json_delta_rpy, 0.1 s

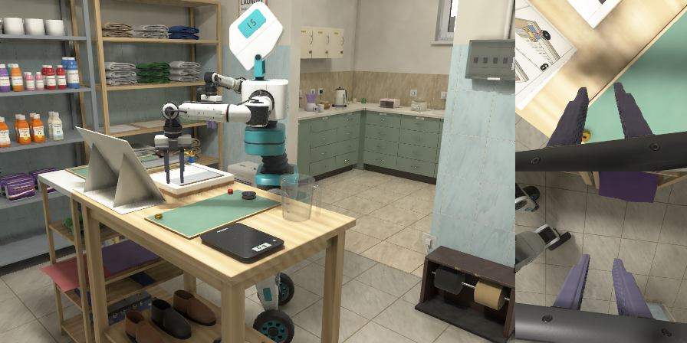R 350 -241 177, 0 0 -100, 75 -66 0, 34. L 338 575 110, 0 -1 -100, -97 -24 0, 38. Base. Camera -92 2108 572, 8 -96 -26, -100 -8 1

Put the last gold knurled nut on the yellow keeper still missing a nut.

{"left": {"position": {"x": 2.9, "y": 24.2, "z": -6.7}, "rotation": {"roll": -0.1, "pitch": 0.0, "yaw": 3.9}}}
